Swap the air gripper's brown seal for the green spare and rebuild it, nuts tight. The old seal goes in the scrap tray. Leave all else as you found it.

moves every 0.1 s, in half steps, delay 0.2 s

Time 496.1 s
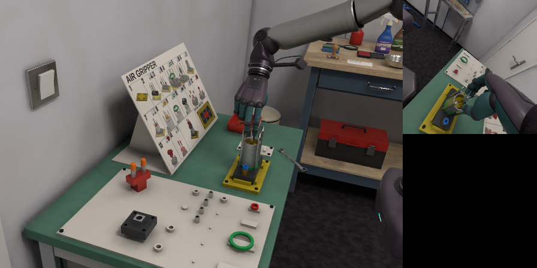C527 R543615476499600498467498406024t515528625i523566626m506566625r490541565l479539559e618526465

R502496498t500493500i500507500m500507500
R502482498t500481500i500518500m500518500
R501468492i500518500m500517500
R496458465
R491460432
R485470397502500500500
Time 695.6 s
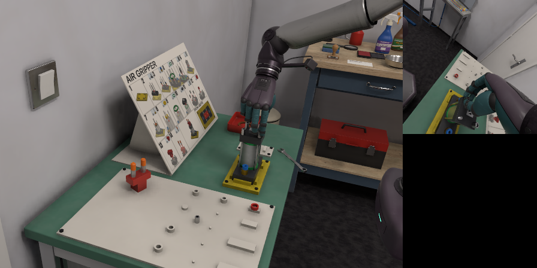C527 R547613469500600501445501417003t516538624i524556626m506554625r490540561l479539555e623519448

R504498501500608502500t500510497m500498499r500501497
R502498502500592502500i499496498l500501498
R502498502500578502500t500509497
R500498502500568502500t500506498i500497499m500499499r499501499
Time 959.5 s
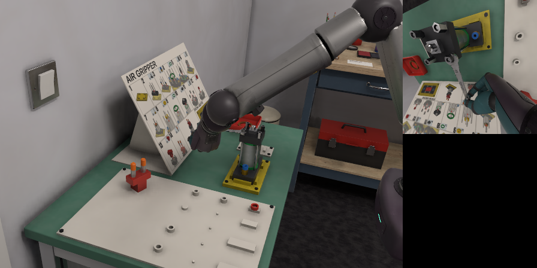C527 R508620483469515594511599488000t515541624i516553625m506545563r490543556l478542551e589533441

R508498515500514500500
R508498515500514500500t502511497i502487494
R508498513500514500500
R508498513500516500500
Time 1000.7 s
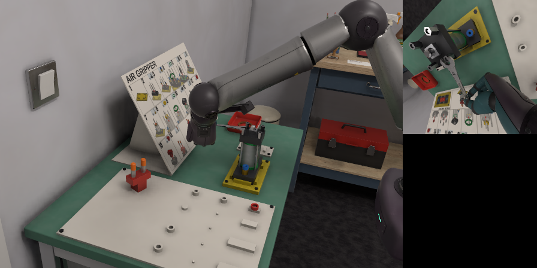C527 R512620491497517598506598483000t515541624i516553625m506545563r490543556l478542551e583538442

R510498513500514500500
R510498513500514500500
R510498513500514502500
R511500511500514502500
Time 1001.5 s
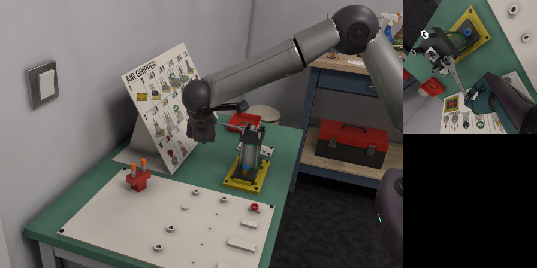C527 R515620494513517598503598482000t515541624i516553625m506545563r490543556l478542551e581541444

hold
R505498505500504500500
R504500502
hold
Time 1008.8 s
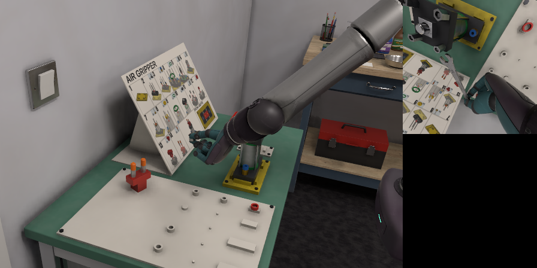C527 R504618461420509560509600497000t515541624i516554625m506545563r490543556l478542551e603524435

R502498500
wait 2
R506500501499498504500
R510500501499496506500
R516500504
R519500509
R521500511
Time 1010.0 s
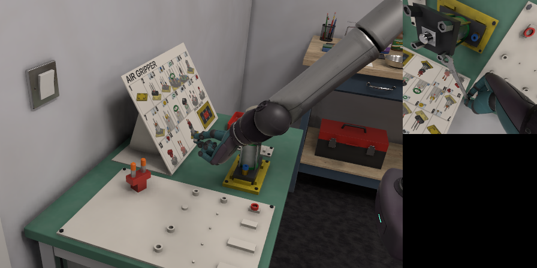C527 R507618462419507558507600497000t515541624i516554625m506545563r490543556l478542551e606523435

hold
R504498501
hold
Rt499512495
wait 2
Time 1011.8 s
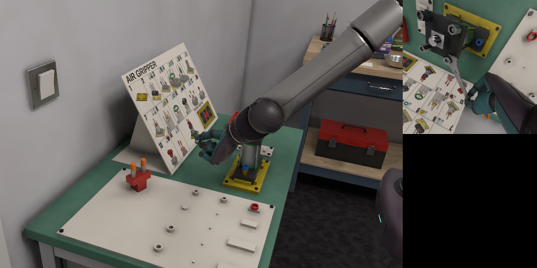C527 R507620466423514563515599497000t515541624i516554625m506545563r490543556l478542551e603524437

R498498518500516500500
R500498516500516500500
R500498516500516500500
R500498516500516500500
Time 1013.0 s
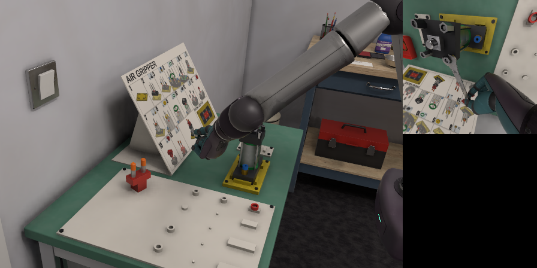C527 R507620474442514580514599493000t514542624i516554625m506545563r490543556l478542551e596528437

R504498517500516500500
R504498517500516500500
R504498517500516500500
R506498519500516500500
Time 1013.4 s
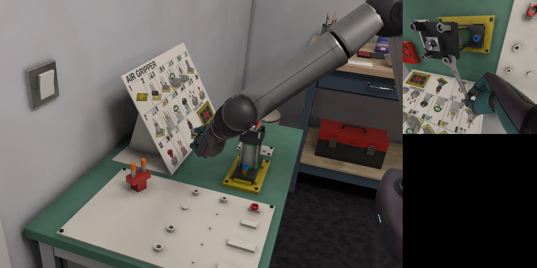C527 R507620476449514585513599492000t514542624i516554625m506545563r490543556l478542551e594529437

R506498517500514500500t501512496
R506498517500514500500
R506498517502516500500
R506498519500516500500
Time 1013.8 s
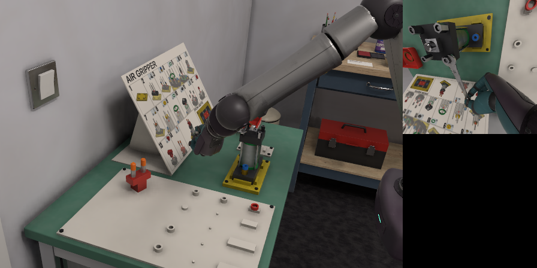C527 R507620479456514589513599491000t514542624i516554625m506545563r490543556l478542551e592531438

R506500517500516500500
R508498519500516500500
R508498519500516500500
R508498517500516500500
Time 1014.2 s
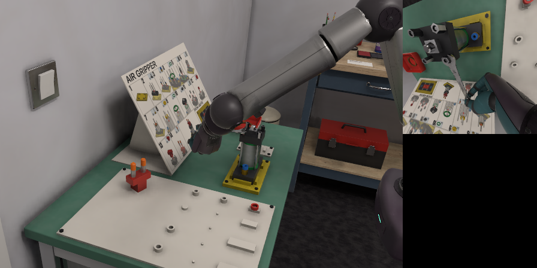C527 R508620481463514592512599490000t514542624i516554625m506545563r490543556l478542551e590532438

R508498517500516500500
R510498517500516500500
R510498517500516500500
R510500517500516500500
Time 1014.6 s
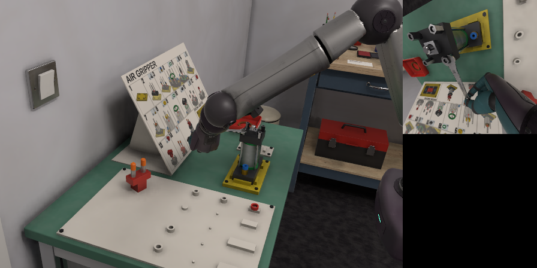C527 R509620483471514595511599489000t514542624i516554625m506545563r490543556l478542551e588534439

R510498517500516500500
R510498517500516500500
R510498517500516500500
R510498517500516500500
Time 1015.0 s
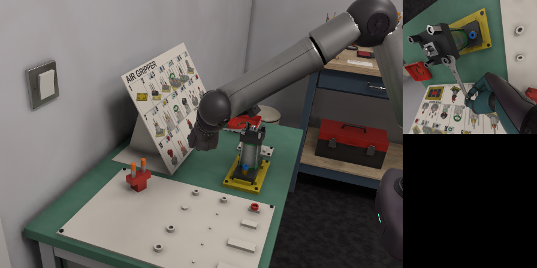C527 R510620486480514597510599488000t514542624i516554625m506545563r490543556l478542551e587535439

R512498518500516500500
R512498516500516500500
R512500516500516500500
R512500516500516500500
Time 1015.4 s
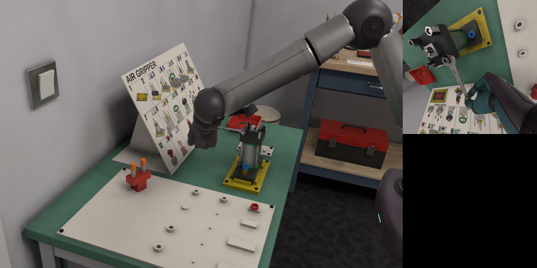C527 R511620488488514598509599487000t514542624i516554625m506545563r490543556l478542551e585537440

R512498518500516500500t502512496i502488496
R512498518500516500500
R514498518500516500500
R514500516500516500500
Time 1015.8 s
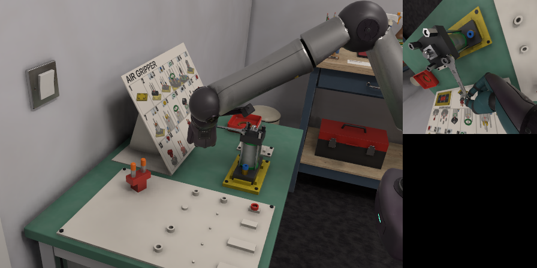C527 R512620490496514599507599486000t514542624i516554626m506545563r490543556l478542551e583538440

R514498516500516500500
R514498516500516500500
R514498516500514500500
R512500516500512500500
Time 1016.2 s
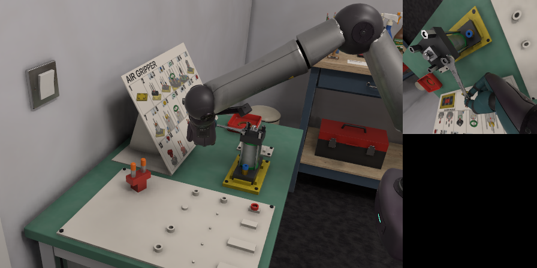C527 R514620491505514599506599485000t514542624i516554626m506545563r490543556l478542551e582540441

hold
hold
R507498505
R507498505500502498500
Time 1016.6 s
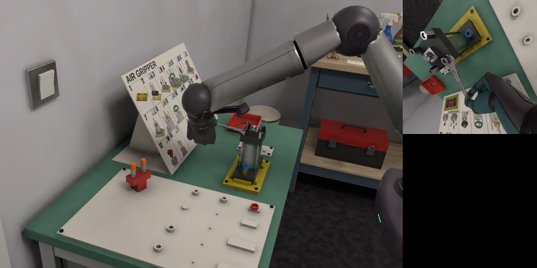C527 R515620493510514599505599485000t514542624i516554626m506545563r490543556l478542551e581541442

hold
hold
hold
R502500500500496500500
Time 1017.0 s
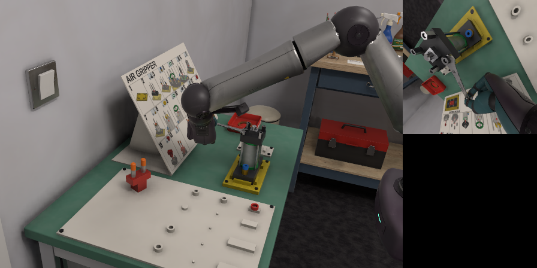C527 R515620493510514598506599485000t514542624i516554626m506545563r490543556l478542551e581541442

R501500496500492500500
R497498492502486500500
R494498487502482500500
R494498487500482500500
R496500487500484502500
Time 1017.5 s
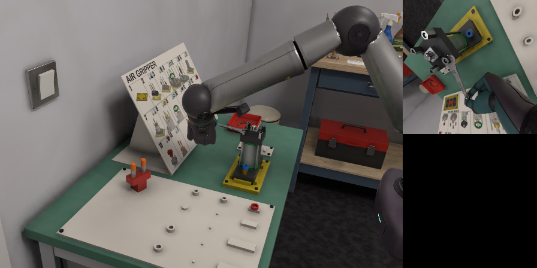C527 R514620492506513599507599486000t515542624i516554626m506545563r490543556l478542551e582540441

hold
hold
hold
R502498498
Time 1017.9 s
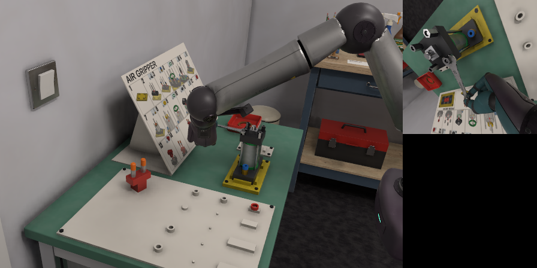C527 R513620491499513599507599487000t515541624i516554626m506545563r490543556l478542551e583539440

hold
Rt503512496i502488495
hold
hold
R498496504
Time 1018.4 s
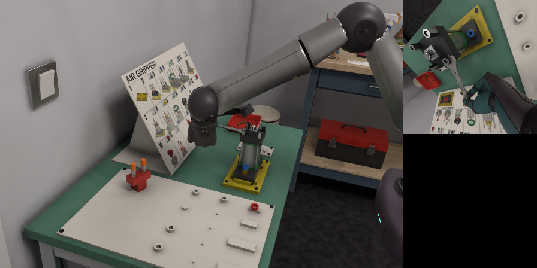C527 R513620491498513599507599487000t515541624i516554625m506545563r490543556l478542551e583539440

R491494507
R485492508500500502500
R483490510501498504500
hold
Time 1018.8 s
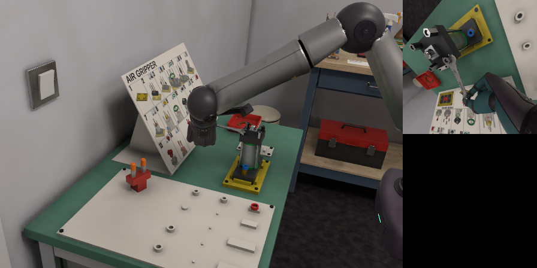C527 R512620491498513599507599487000t516541624i516554625m506545563r490543556l478542551e582539441

hold
hold
hold
hold
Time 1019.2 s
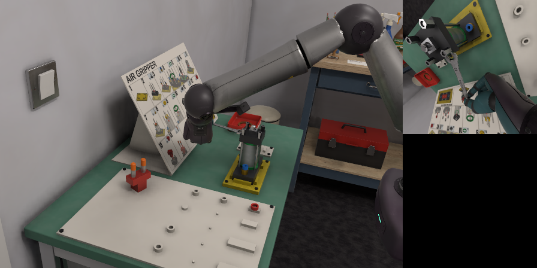C527 R510619492497513599506599488000t516541624i516554625m506545563r490543556l478542551e582540441

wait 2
R500482502501502504500
R498468502503500508500
R494460497505496511500
R493464489503488508500t500512495
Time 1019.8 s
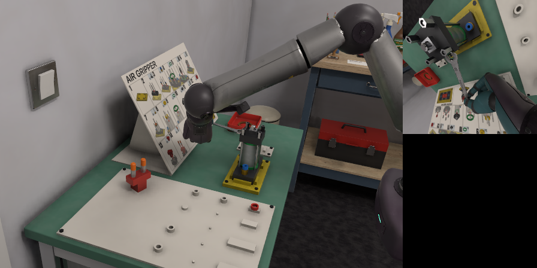C527 R509617492497512599504599488000t516541624i516554625m506545563r490543556l478542551e583539441

R489476476501476506500
R486486466501464504500
R485492458500456502500
R488494454500452500500e539468483
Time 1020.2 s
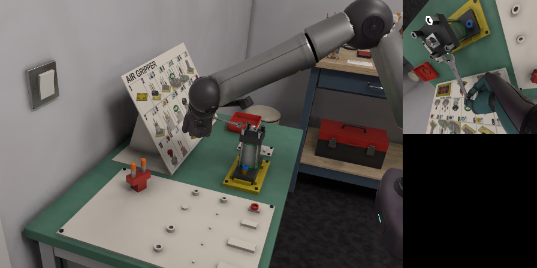C527 R507613489486510599501599490000t515541624i516554625m506545563r490543556l478542551e587535439

R490496452500452500500e540468485
R492496451500450500500
R496498449500450500500
R501498448500450500500
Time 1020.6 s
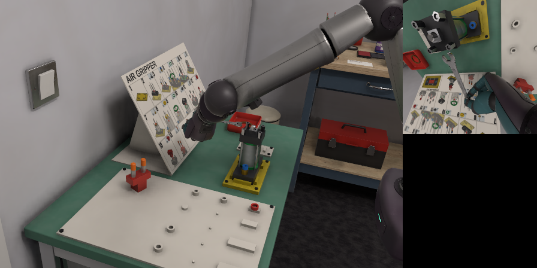C527 R504612481461510592503600491000t515541624i516554625m506545563r490543556l478542551e593530437

R503498446500450500500
R507500448500450500500
R511500449500450500500
R512500451500452500500
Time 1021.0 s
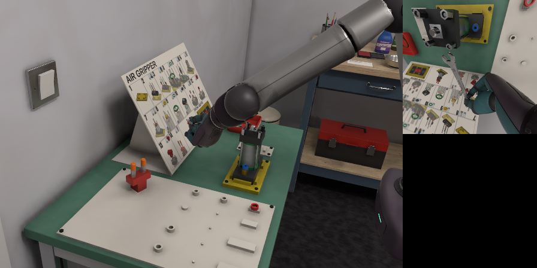C527 R502612472437509577505600492000t515541624i516554625m506545563r490543556l478542551e600526436

R516500452498452500500
R518502454498452500500
R518504458500458500500
R517510464500466500500
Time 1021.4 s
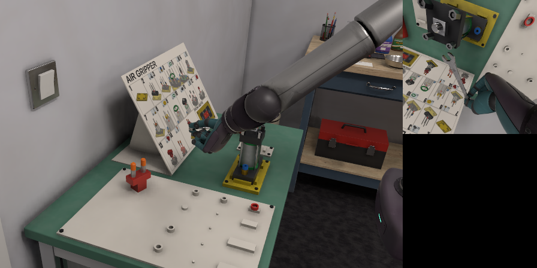C527 R504612464419510558507600494000t515541624i516554625m506545563r490543556l478542551e608522436

R513522475500478500500
R508532487
R505528495
hold
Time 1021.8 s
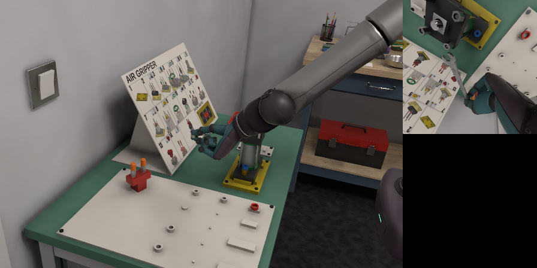C527 R505615458411509545508600495000t515541624i516554625m506545563r490543556l478542551e610521435

hold
hold
hold
hold
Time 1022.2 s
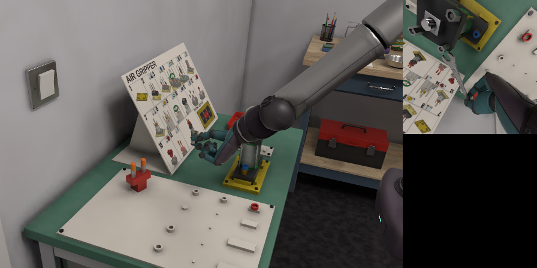C527 R505617458411509545508600495000t515541624i516554625m506545563r490543556l478542551e609522435

hold
R504500502502504498500
R506500503506506499500
R508500503506508499500
R511500505506506499500
R513500510
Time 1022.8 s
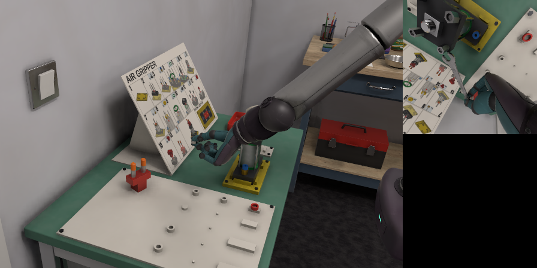C527 R505618458412509547509600497000t515541624i516554625m506545563r490543556l478542551e608522435

R517500510
R517498512
R517498512
hold
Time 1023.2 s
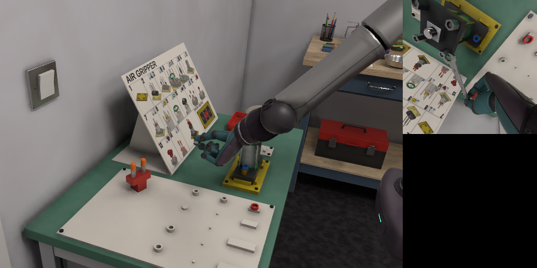C527 R507618460413509549509600498000t515541624i516554625m506545563r490543556l478542551e609522435

R507498505
hold
hold
hold
hold
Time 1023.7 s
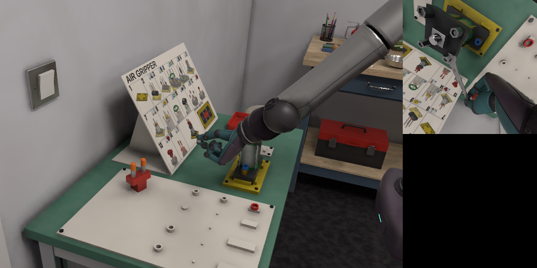C527 R509618461413509549509600499000t515541624i516554625m506545563r490543556l478542551e609521435

hold
R504502502498500498500
R504506502497496492500t499511496i502488495
R503508504497496490500
R501508506502498488500
R501508508504502488500
R499506510503506492500
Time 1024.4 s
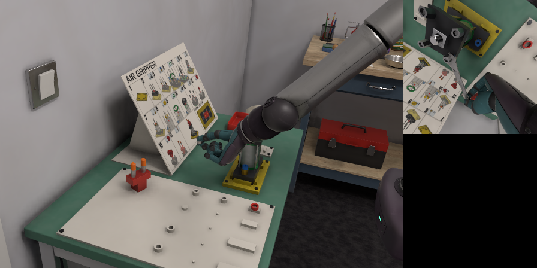C527 R509619461413513547513599498000t515541624i516554625m506545563r490543556l478542551e609521436

R499504510502510496500
R499502510500510498500
R499500510500510500500
R499498510500510500500
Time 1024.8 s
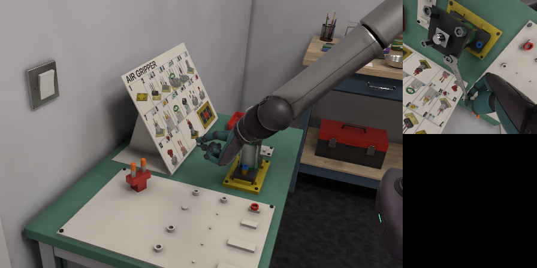C527 R508620462415515551517599499000t515541624i516554625m506545563r490543556l478542551e607522436

R498498512500512500500
R498498512500512500500
R498498512500512500500
R498498514500510500500
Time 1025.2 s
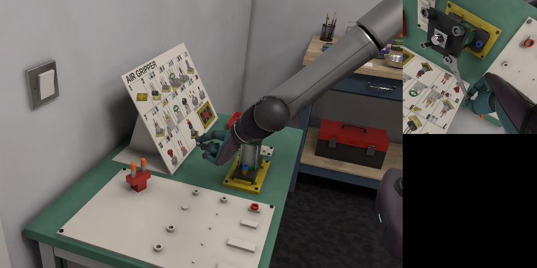C527 R508620464418516555517598498000t514542624i516554625m506545563r490543556l478542551e606523436

R498498514500510500500t501511496
R498498516500512500500
R498498516500512500500
R498498516500512500500
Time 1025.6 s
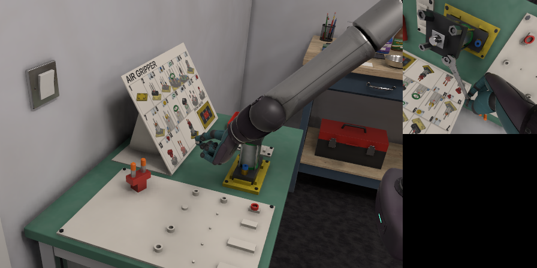C527 R508620465421516560517598497000t514542624i516554625m506545563r490543556l478542551e604524436

R500500514500510500500
R500498514500510500500
R500498516502512500500
R500498516502512500500
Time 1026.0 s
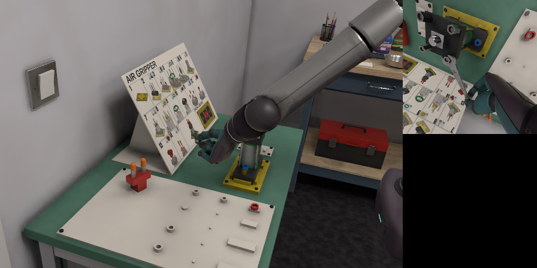C527 R507620467425516564517598495000t514542624i516554625m506545563r490543556l478542551e603524436

R500498516500512500500
R500498516500512500500
R500498518500512500500
R502498518500512500500
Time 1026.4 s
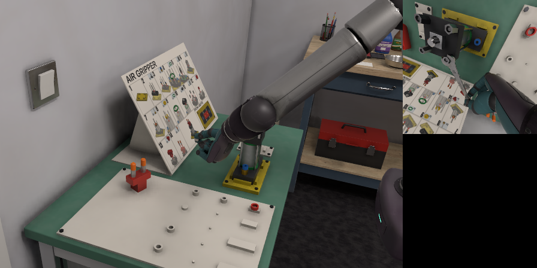C527 R507620468429516569517598495000t514542624i516554625m506545563r490543556l478542551e601525436

R502498518500510500500
R502498518500510500500t502511496
R502498518502512500500
R502498518502512500500
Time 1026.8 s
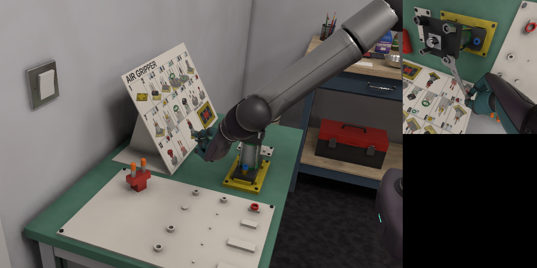C527 R507620470433516573516598493000t514542624i516554625m506545563r490543556l478542551e599526436

R502498516500512500500
R502498518500512500500
R504498519500512500500
R504498519500512500500
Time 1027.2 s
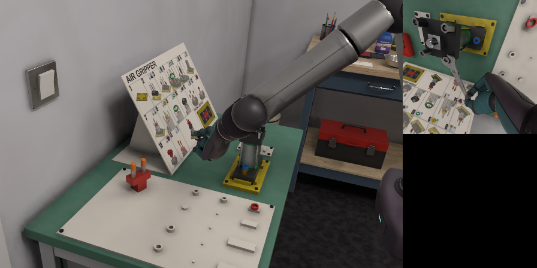C527 R507620472437516576516598493000t514542624i516554625m506545563r490543556l478542551e598527436

R504498519502512500500
R504498519502512500500
R504498519500512500500
R506498519500512500500
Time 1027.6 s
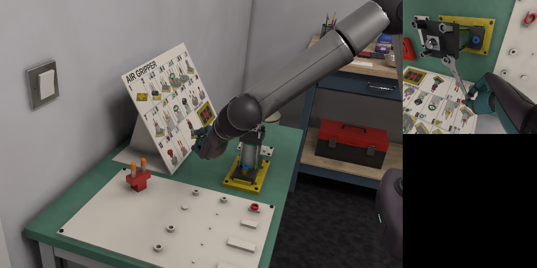C527 R507620473442516580515598492000t514542624i516554625m506545563r490543556l478542551e596528436

R506498519500512500500
R506498519500512500500
R506498519502512500500
R506498519502512500500t503511496
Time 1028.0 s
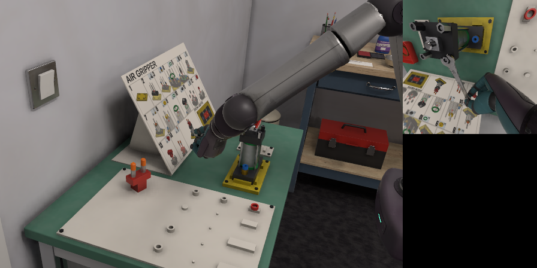C527 R507621475447516583515598491000t514542624i516554625m506545563r490543556l478542551e595529437

R506498519500512500500
R508498519500512500500
R507498521500512500500
R502498498500498500500
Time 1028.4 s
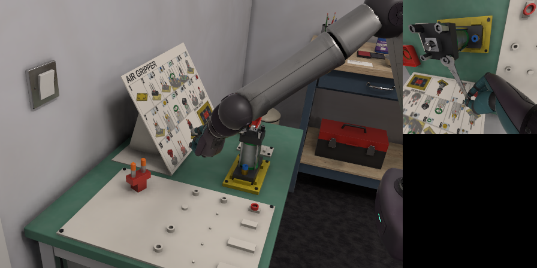C527 R507620476452516586514598490000t514542624i516554625m506545563r490543556l478542551e593530437

hold
hold
hold
hold
